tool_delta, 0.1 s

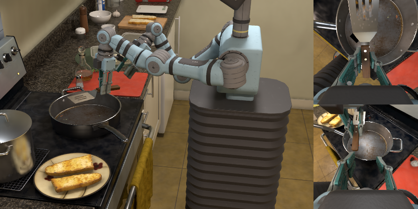R -144 838 1840, -57 65 -50, -67 -2 74, 58. L -223 863 1718, -11 99 -3, -61 -4 79, 21. Camera 1025, 0 48 88, 100 0 0

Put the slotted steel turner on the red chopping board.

R500500500500500500500 L474520507496499483485
